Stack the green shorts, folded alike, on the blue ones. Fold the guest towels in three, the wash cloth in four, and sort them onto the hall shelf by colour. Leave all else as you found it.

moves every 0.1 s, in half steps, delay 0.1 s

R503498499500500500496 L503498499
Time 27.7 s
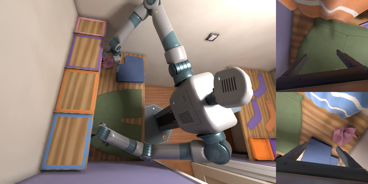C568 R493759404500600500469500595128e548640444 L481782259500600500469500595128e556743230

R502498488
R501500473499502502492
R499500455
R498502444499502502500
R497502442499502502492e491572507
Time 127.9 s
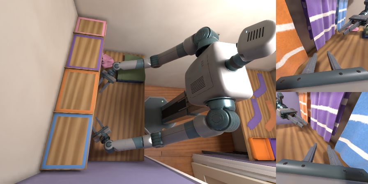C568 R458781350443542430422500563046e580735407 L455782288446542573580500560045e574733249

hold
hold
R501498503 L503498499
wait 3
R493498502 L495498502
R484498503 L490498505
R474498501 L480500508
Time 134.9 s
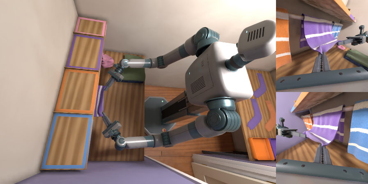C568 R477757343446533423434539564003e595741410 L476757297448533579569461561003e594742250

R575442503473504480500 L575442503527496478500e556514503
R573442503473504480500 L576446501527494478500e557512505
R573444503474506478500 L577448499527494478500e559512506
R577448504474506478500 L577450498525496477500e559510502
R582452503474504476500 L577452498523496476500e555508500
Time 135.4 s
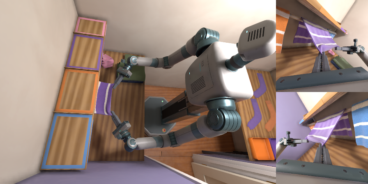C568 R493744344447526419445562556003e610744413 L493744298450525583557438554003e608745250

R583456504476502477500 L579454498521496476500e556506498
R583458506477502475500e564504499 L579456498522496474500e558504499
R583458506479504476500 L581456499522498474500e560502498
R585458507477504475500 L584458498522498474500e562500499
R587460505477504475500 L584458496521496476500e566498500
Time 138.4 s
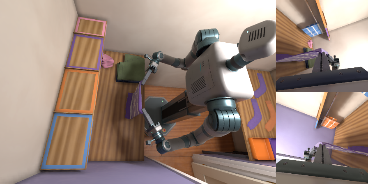C568 R544722345453514413491598520003e655742412 L544721299456513589510403520003e652743251

hold
hold
hold
hold
hold
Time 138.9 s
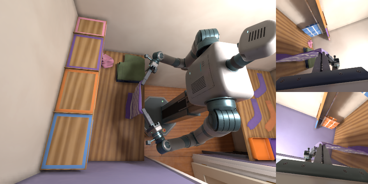C568 R544722345453514413491598520003e655742412 L544721299456513589510403520003e652743251

hold
hold
hold
hold
hold
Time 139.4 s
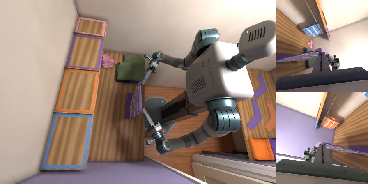C568 R544722345453514413491598520003e655742412 L544721299456513589510403520003e652743251

hold
hold
hold
hold
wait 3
R490496505498504495500 L489496494502496494500
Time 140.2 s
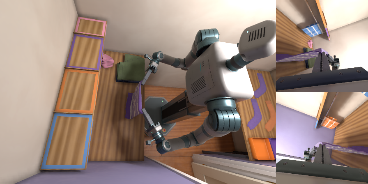C568 R544722345453514413491598520003e655742412 L544721299456513589510403520003e652743251

R480490503496504488500 L478492496505496487500
R465482503492506480500 L462486495507494479500
R453476502488506473500 L449482495509494474500
R446474504487506470500 L443480495511494470500
R443474505486506467500 L442478496511494468500
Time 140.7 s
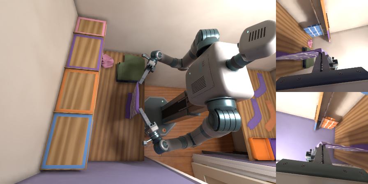C568 R538718344453515413505599515003e648744411 L537718299456515588496401515003e645744249

R445474506488508468500 L444478497512492466500e425506490
R446474504488508468500 L448476498512492466500e427506496
R450474504487508470500 L449476499511492468500
R452474504485506469500 L450478497511494468500
R454474505486506467500e429500485 L450478497511494468500
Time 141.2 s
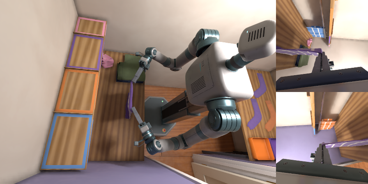C568 R526713344453518413530595504003e630746410 L525714299457518588470405505003e628745246

R454474503486506467500e427498485 L452476498511494468500
R455476501488508468500 L454476499511492468500
R456476504488508468500 L458476500511492468500
R458476504488508468500 L458476500511490468500
R458476506488510468500 L456476497509490467500
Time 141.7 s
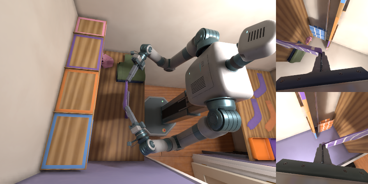C568 R516708345455521413553584492003e615746407 L515709299458521588447415495003e613744244

R458476506488510468500 L456476497509490467500e438490501
R458476506490510469500 L458476498509490467500e439488504
R460478505490510469500 L458478498509488467500e443488505
R460478505490512469500 L461478497509488467500e444486502
R463478504488512468500 L463478497509488469500
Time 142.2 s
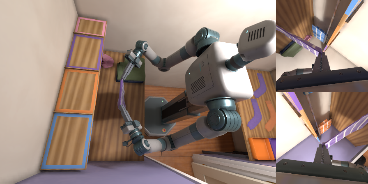C568 R506703345455525414572567481003e602744405 L505704299458525587428433484003e600742244

R462476506488512468500 L463478497509488469500
R463478504490510469500 L463478497509490469500
R464478504490510469500 L463478497509490467500
R466480505490510469500 L465480498509490467500
R469478504488512468500 L466480499509488467500
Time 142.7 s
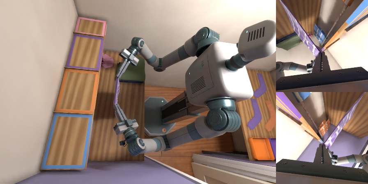C568 R499699345454528415583548471003e590740402 L498700299458528586416452475003e589738244

R469478504488512468500 L468480499509488467500
R470478502490510469500e448478479 L469480498509488467500
R470478502490510469500 L469480498509490469500
R472480501490510469500 L473480499509490469500
R478484503490508473500 L477484498507492473500
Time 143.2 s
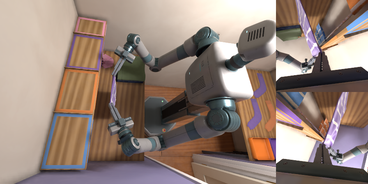C568 R491694346455532416589523461003e579736398 L490696299459532585409477465003e578734245

R486486504494506481500 L485488499505494480500e471488511
R494490504498504489500 L494492500502496488500e482492509
hold
hold
hold
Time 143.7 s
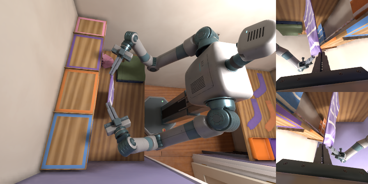C568 R488692346456534417590508456003e573733397 L487694299460535585409492460003e573731246

hold
hold
hold
hold
hold
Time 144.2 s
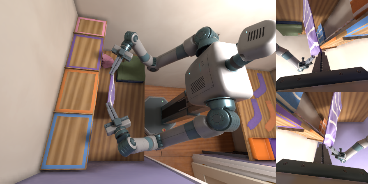C568 R488692346456534417590508456003e573733397 L487694299460535585409492460003e573731246

hold
hold
R487504502 L488500504
R470510500503498499500 L472506507498502499500
R460522499503494499500 L461516508496506499500
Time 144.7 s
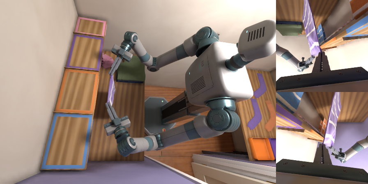C568 R486693346457534417590508457003e573733397 L485694300460535585409492460003e572731246

R460532499505492498500 L462528506494508498500
R482542498505490498500 L482538502494508498500
R507546498505490498500 L506546500494510500500
R528548499506490500500 L525550500494510500500
R535548502506492502500 L534548499495510502500
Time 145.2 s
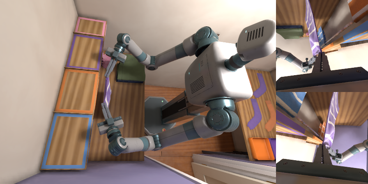C568 R481702345463538415593508463003e570731399 L480702300466539586406491467003e569729246

R538550501506492502500 L539548499495508502500
R540550501506492502500 L541548498495508502500
R543548498506492502500 L543546498495508502500
R547546500506492502500 L547544500495508502500
R551544499503490503500 L551542499495508502500e541520498
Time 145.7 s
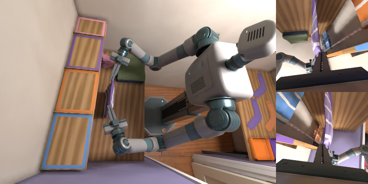C568 R490713345467541415594511469003e579736401 L489714300471541586404488473003e578733244

R552544502503490503500 L554542498495508502500
R552542502505492504500 L554542498495508502500
R553542500506492502500 L554542498495508502500
R555540500506492502500 L554540498494510504500
R555540500506492502500e548516502 L555540500494510504500
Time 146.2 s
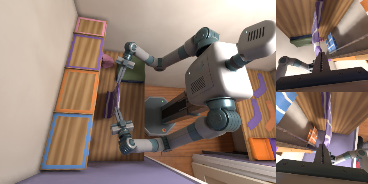C568 R501723345472543414596515476003e590740403 L500724300475544586403485479003e589738242

R555540500505492504500 L555540500495510502500
R553542500505492504500 L555542500495508502500
R552542502505490504500 L553542500497508503500
R551544501504492501500 L551544499497508503500
R551544501504492501500 L551546499495508502500e549510500
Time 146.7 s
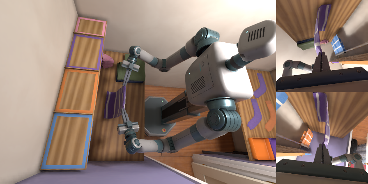C568 R513733345476546415597518482003e602744404 L512733300479546586403482486003e601741240

R551544501504492501500 L551546499495508502500e548510502
R551542501504492501500 L551546501495508502500
R551542499504492501500 L549544500
R549544498504492501500 L547544500497506501500
R549544498504492501500 L547544500497508501500
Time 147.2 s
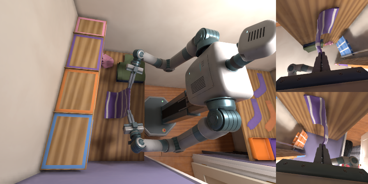C568 R524743344480548414597519488003e614746406 L523744300483548586402480492003e612743240

R547544500504494501500 L547544500496508501500
R546544501504494501500 L547544500496508501500
R549544500504492501500 L547544498496508501500
R549544500504492501500 L547544498497508501500
R549544500504492501500e542500500 L547546498497506503500
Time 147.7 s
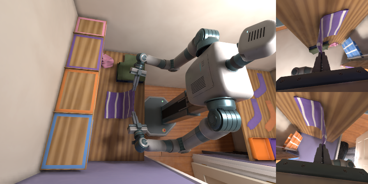C568 R534754344484550415598521494003e625746408 L533755299488550586402479498003e622743239

R546546501504494501500 L547546498495506502500
R547544500504494501500 L546546497495506502500
R547544500504494501500 L543544498496508501500
R540538501504494501500 L537538498
R529530502502494501500 L528526499497506501500e521500505
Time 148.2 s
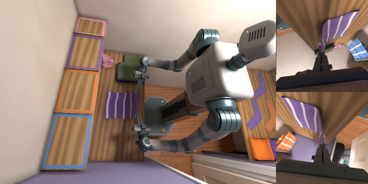C568 R545764344488552415598522499003e635746408 L543765299491552585403478504003e632743238

R516518502 L517514500e513502505
R508508501 L509506499
hold
hold
L502498501
hold
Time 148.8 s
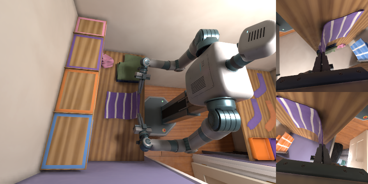C568 R547768344490552415598522502003e638746409 L546768299493553585403477506003e635743239

L502498501
R504494501 L504496499
R506490502499500502500 L506492500502500501500
R512482502 L513484500503498503500
R516474502497502503500 L519476500503498503500
R523470500494502504500 L523470500505498504500
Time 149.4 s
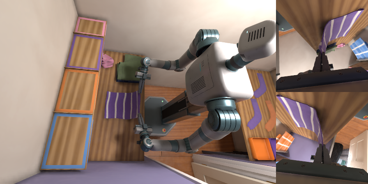C568 R548766344489552415597523501003e639746409 L547767299492552585403477505003e636743239

R525468500494502506500 L525468500505500504500
R525468500494500506500 L525468500507500505500
R523468500494500504500 L525468500507500505500
R523468500494500504500 L523468500507498505500
R523468500494502504500 L523468500504498506500
